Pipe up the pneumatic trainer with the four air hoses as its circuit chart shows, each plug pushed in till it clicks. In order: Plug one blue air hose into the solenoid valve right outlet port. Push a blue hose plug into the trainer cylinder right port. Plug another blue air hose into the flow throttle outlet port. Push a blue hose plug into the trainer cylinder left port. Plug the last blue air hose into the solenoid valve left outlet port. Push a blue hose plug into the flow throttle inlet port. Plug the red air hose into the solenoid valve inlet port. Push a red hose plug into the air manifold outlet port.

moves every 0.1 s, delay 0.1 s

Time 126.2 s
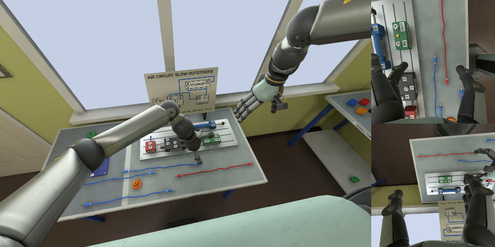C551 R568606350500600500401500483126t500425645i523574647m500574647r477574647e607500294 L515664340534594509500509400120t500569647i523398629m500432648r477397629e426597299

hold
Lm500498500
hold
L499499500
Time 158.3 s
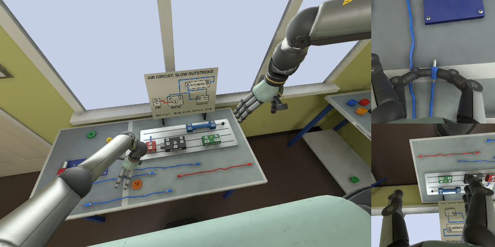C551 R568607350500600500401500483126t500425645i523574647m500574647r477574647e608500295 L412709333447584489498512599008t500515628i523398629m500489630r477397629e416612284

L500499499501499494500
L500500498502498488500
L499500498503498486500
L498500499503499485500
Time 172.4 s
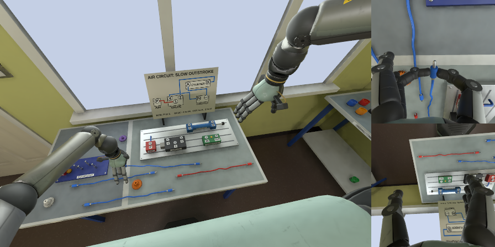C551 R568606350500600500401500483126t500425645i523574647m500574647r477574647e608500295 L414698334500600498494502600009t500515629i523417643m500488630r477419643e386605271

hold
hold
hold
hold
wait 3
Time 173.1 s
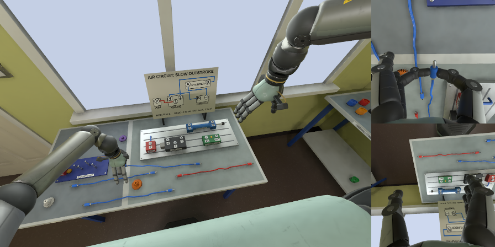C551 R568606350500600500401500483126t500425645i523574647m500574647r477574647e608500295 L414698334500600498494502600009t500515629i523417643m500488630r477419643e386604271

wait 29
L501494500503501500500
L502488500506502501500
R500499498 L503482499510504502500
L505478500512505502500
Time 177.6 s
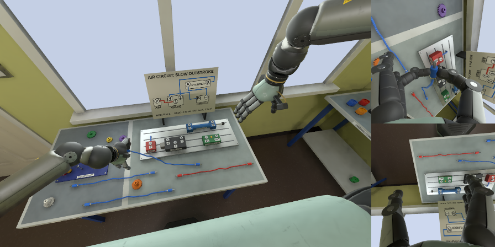C551 R568606350500600500401500483126t500425645i523574647m500574647r477574647e608500295 L430661340505582557523443579009t500515629i523417643m500488630r477419643e367595248

L517475505511507499500
L517475505510507499500
L518476505509507498500
L518476505509507498500t500497498m500504499r500499500
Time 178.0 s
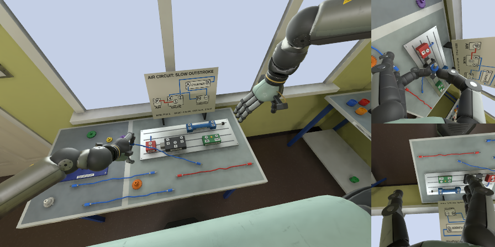C551 R568606350500600500401500483126t500425645i523574647m500574647r477574647e608500295 L438650343513573567530432567008t500515629i523417643m500489630r477419643e365594246

L519477506509507498500i500499499m500503499r500498499
L519477506509507498500r500498499
L520477505509507498500t500498499i500498498m500503499r500497498
L518479504508506499500i500496498m500502499r500495497
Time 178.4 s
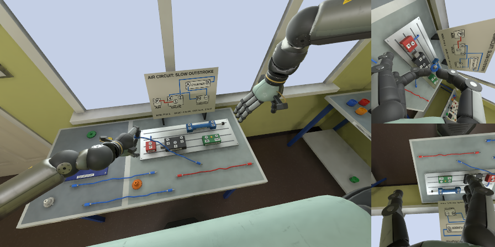C551 R568606350500600500401500483126t500425645i523574647m500574647r477574647e608500295 L446640346522563574534424555008t500514628i523416642m500489631r477417642e365594245

L512487503505503499500t500499499i500495497r500494497
L504495501502501499500i500494496m500501500r500493496
L500499499t500499500i500494496r500493496
Li500494496r500494496
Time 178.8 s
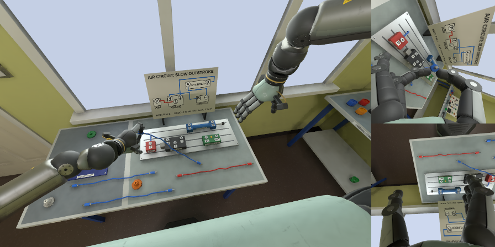C551 R568606350500600500401500483126t500425645i523574647m500574647r477574647e608500295 L449637347525560576535421550009t500515628i523409638m500488631r477409638e366594246

Li500495496r500495496
Li500490492m500499500r500491492
hold
Li500494496
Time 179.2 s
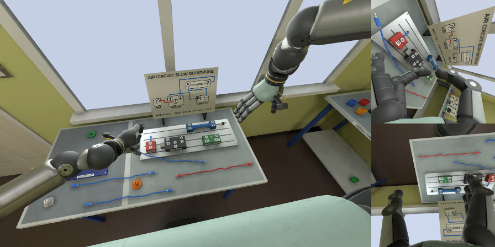C551 R568606350500600500401500483126t500425645i523574647m500574647r477574647e608500295 L449637347525560576535421550008t500514628i523400631m500489631r477400631e366594246

Li500498498
hold
Lt500503504m500497503
Lt500517514m500483513
Lt500538519i500499500m500460518
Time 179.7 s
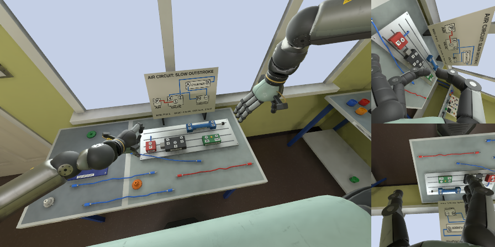C551 R568606350500600500401500483126t500425645i523574647m500574647r477574647e608500295 L449637347525560576535421550011t500515631i523398629m500486633r477398629e366594245

Lt500552513m500447511
Lt500546504m500460503
Lt500530498m500475497
Lt500515497m500489498
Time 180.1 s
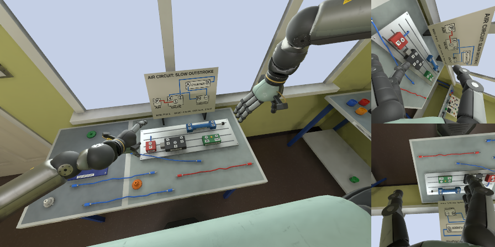C551 R568606350500600500401500483126t500425645i523574647m500574647r477574647e608500295 L449637347525560576535421550114t500566648i523397629m500434648r477398629e366594245

Lt500506498
Lm500499500
L500502500498499501500t500497499m500504500
L499505502496498503500t500494499m500508500
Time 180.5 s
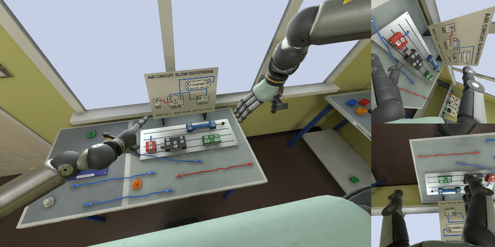C551 R568606350500600500401500483126t500425645i523574647m500574647r477574647e608500295 L449637347525560576535421551126t500574646i523397629m500427647r477398629e366595246

L497509505493496506500t500491499m500510499
L494514507490494508500t500490499m500510499
L492517508488493509500t500491500m500510500
L491520508488492510500t500492500m500510500
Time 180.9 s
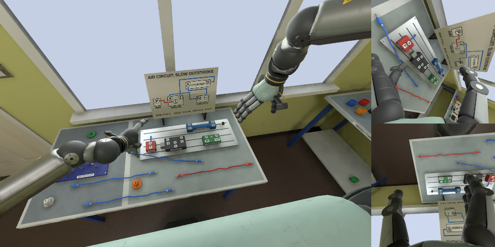C551 R568606350500600500401500483126t500425645i523574647m500574647r477574647e608500295 L447642350514570570538431562107t500564645i523397629m500439646r477398629e372597257

L490522507488492510500t500493500m500511500
L490524506488492509500t500493500m500511500
L489526506487492509500t500493500m500512500
L489528505487493510500t500493500m500512500e529501534
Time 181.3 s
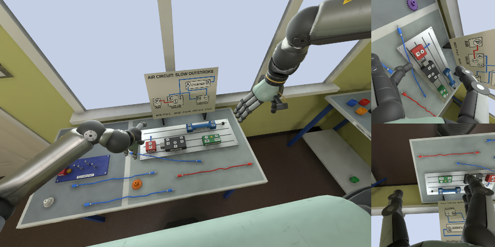C551 R568606350500600500401500483126t500425645i523574647m500574647r477574647e608500295 L442653353497582557539448576086t500556645i523397629m500452647r477398629e384602271

L488530505487493510500t500492500m500512500e525491536
L487532505488492510500t500491500m500511500e522485536
L486532505488492509500t500491500m500511500e523485534
L486532505488493509500t500491500m500512500e526485532
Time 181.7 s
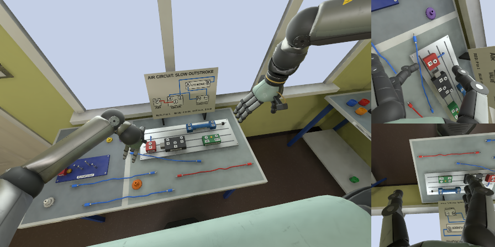C551 R568607350500600500401500483126t500425645i523574647m500574647r477574647e608500295 L437667355479589540536469588064t500548645i523397629m500466647r477398629e393597285

L486533505488493509500t500491500m500511500e530486530
L485534504488493509500t500491500m500505500e535490527
L484536503489493509500t500490500m500504500
L483538502490494508500t500489500
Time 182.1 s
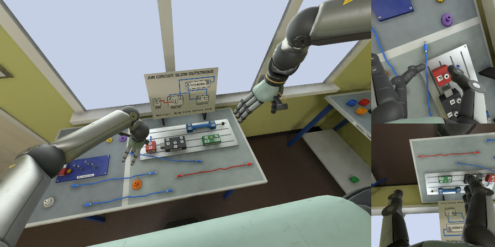C551 R568607350500600500401500483126t500425645i523574647m500574647r477574647e608500294 L430682357463591521529490595043t500538645i523397629m500477647r477398629e407593296

L484534502492495506500t500488500
L488524501494496505500t500496499m500506499
L492514499t500487496i500503502m500520493r500501502
Lt500497499i500501500m500499500r500499500
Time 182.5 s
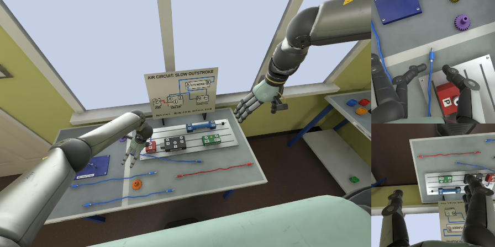C551 R568607349500600500401500483126t500425645i523574647m500574647r477574647e608500294 L424695358454588507522504597029t500528645i523397629m500481646r477398629e420596299

L498501498500500500500t500497500i500499499m500498501r500500501
Lm500489503
hold
Lt500501501m500498501
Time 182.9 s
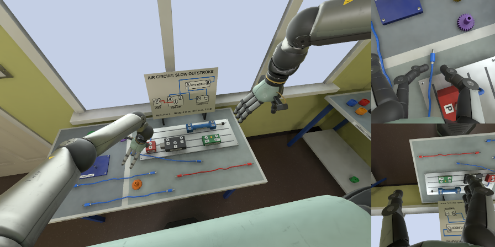C551 R568607350500600500401500483126t500425645i523574647m500574647r477574647e608500294 L424696358454588507522504597025t500524644i523397629m500481646r477398630e421596299

L498500498t500498501
L495502498t500498500i500501501m500505499
L492505498501499501500t500490497i500505504m500515495r500503503
L490507498t500499500i500501500m500501500r500499499
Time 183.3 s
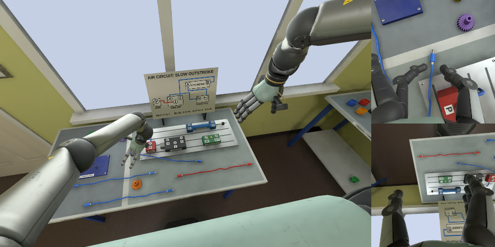C551 R568607350500600500401500483126t500425645i523574647m500574647r477574647e607500294 L422697358453588507522504597022t500522645i523398629m500483646r477398630e420596299

L491509498501500501500t500500501i500499499m500496501r500499499
L492511499501500502500t500502501
L494512499m500496501
L496513499501499501500
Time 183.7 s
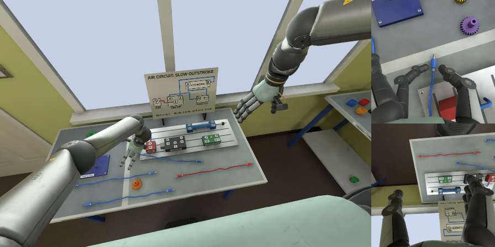C551 R568607350500600500401500483126t500425645i523574647m500574647r477574647e608500294 L419701358451587508521503598021t500521645i523398629m500482646r477398629e422598298

L497511498
L499508498
L499504498
hold
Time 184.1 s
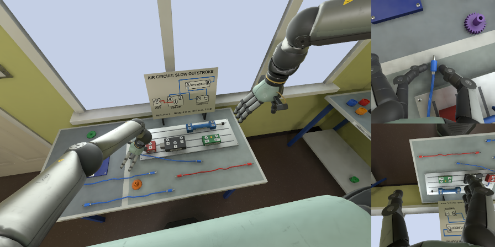C551 R568607350500600500401500483126t500425645i523574647m500574647r477574647e607500294 L418706358450587508520503598021t500520645i523397629m500481646r477397629e425600297

hold
hold
Lt500499500m500502500
Lt500496500m500505500
hold
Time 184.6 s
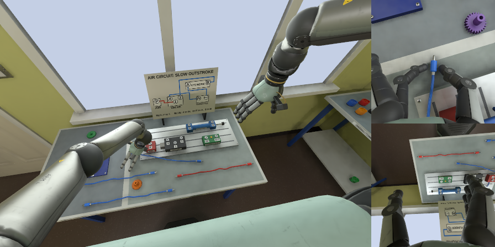C551 R568607350500600500401500483126t500425645i523574647m500574647r477574647e607500295 L418706358450586508520502598020t500520644i523397629m500482646r477397629e425600298

Lm500505500
Lt500496500m500505500
Lt500496500m500505500
Lt500496500m500505500
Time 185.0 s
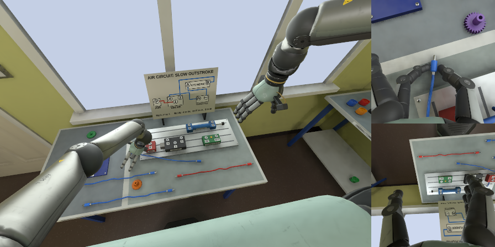C551 R568607350500600500401500483126t500425645i523574647m500574647r477574647e607500295 L418706358450586508520502598012t500517645i523397629m500488647r477397629e424600297

Lt500494498i500501501m500510496r500501501
Lt500483492i500505504m500525486r500505504
Lt500473485i500506505m500537474r500506505
Lt500472484i500506505m500538472r500506505
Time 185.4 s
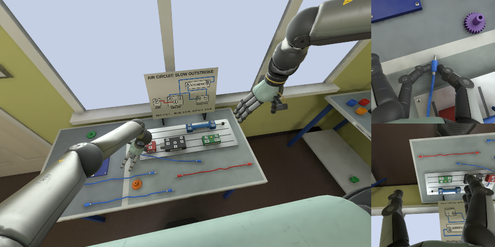C551 R568607350500600500401500483126t500425645i523574647m500574647r477574647e607500295 L418706358450586508520502598008t500516644i523400631m500491646r477400631e424600297

Lt500472485i500506505m500539473r500506505
L499500498i500506505r500506505
Li500507505r500507505
Li500507504r500506504
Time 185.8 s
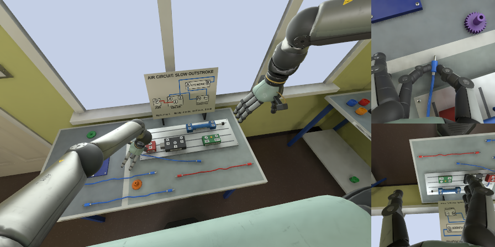C551 R568607350500600500401500483126t500425645i523574647m500574647r477574647e607500295 L418706358450587508520502598007t500515644i523407637m500491646r477407637e425600298

L499498498i500506504r500503502
L499497498i500506504r500504502
L499495498t500476487i500507504m500536476r500504502
L499494498t500481491i500504502m500528483r500505503
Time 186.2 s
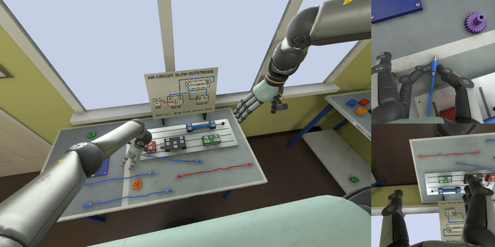C551 R568607350500600500401500483126t500425645i523574647m500574647r477574647e608500294 L418706358451587508520503598007t500515644i523415642m500491646r477413641e424599297

L499493498t500487495i500503501m500520490r500507504
L500493498t500488495i500502501m500519491r500505503
L500492498i500502501r500502501
L499493498t500487495i500502501
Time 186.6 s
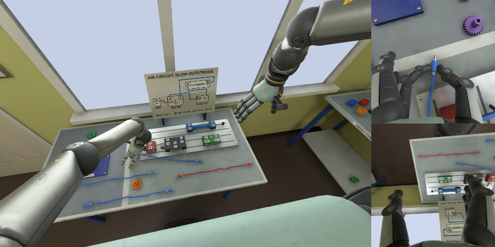C551 R568607350500600500401500483126t500425645i523574647m500574647r477574647e608500294 L418703358451587508520503598008t500516644i523419644m500490646r477419644e422598298

L499495498
hold
hold
hold
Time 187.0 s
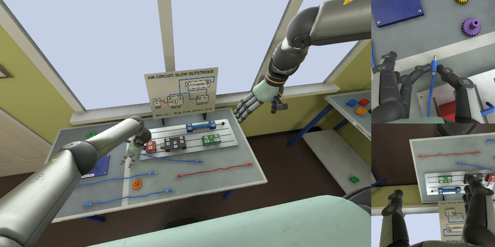C551 R568607350500600500401500483126t500425645i523574647m500574647r477574647e608500294 L418702358451587508520503598008t500516644i523421645m500490646r477418644e421598298

hold
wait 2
L500495498500499499500
L501491498501498497500
L502486498502497496500
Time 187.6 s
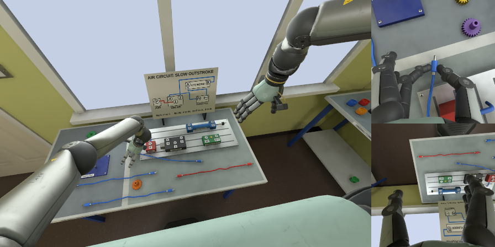C551 R568607350500600500401500483126t500425645i523574647m500574647r477574647e607500294 L418700358452587508519502598008t500516644i523421645m500490646r477418644e419597298

L503483498503496495500
L504481498503495495500
L505482498503495494500e488498497
L507483499503495494500
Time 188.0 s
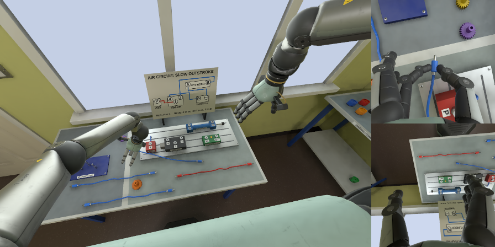C551 R568607350500600500401500483126t500425645i523574647m500574647r477574647e608500294 L421693358458591509512496599008t500516644i523421645m500490646r477418644e412596296

L507484498503495494500t500484493m500523488
L508485498503495494500t500487495m500519491r500501500
L509486498503494493500
L510487499503494493500r500501500
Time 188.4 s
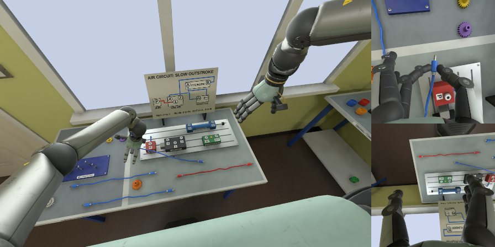C551 R568607350500600500401500483126t500425645i523574647m500574647r477574647e608500294 L425687357466594510504491600008t500516644i523421645m500490646r477420644e407595295

L510488500503495493500r500502501
L511488500503495493500
L510489499503494494500e494493502
L511490499503494494500e494489505
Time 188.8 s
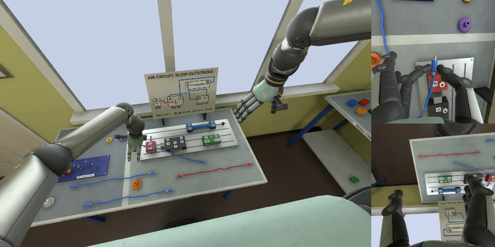C551 R568607350500600500401500483126t500425645i523574647m500574647r477574647e608500294 L430682358475596512494487599008t500516644i523421645m500490646r477421645e404594294

L512490500503495493500e494489504
L513491500503495493500e495490503
L513492501503494493500e496490503
L514493501503494493500e496491503
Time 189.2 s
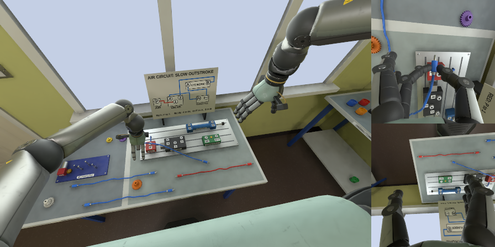C551 R568607350500600500401500483126t500425645i523574647m500574647r477574647e608500294 L436679358483598514485483597008t500516644i523421645m500490646r477421645e401589295

L514493501503495494500e496492503
L514494501503495494500
L514494502503495493500
L514495501503495493500
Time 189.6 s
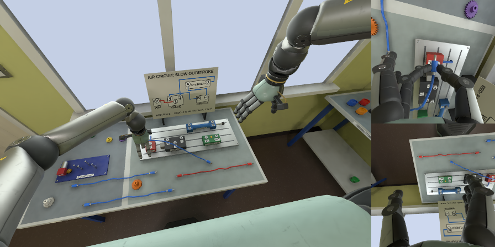C551 R568606350500600500401500483126t500425645i523574647m500574647r477574647e608500294 L442676359491598518475481595008t500516644i523421645m500490646r477421645e399587295

L514495501504494493500
L515496501504494493500
L514497501503495494500
L509498501502497496500
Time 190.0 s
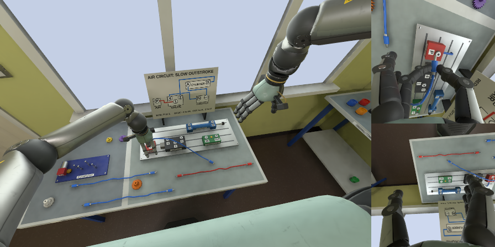C551 R568606350500600500401500483126t500425645i523574647m500574647r477574647e608500294 L449674361499598522466479591008t500515644i523421645m500490646r477421645e399589294

hold
L499499499
hold
hold
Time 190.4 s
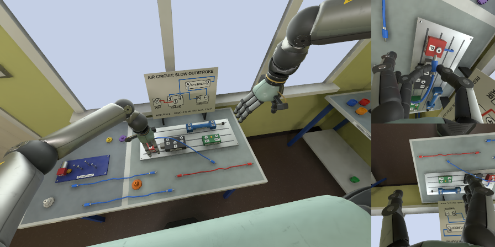C551 R568606350500600500401500483126t500425645i523574647m500574647r477574647e608500294 L450674361500597523464479591008t500515644i523421645m500490646r477421645e398589294

hold
hold
hold
hold
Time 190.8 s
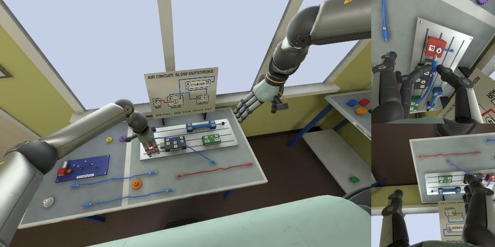C551 R568606350500600500401500483126t500425645i523574647m500574647r477574647e608500294 L450674361500597523464479591008t500515644i523421645m500490646r477421645e398589294

hold
hold
hold
hold
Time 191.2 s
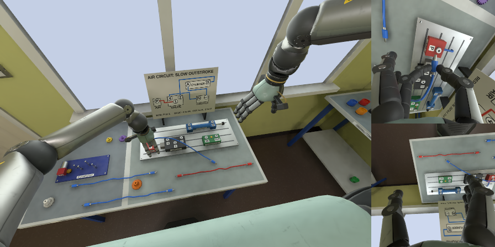C551 R568606350500600500401500483126t500425645i523574647m500574647r477574647e608500294 L450674361500597523464479591007t500515644i523421645m500490646r477421645e398589294

hold
hold
hold
hold
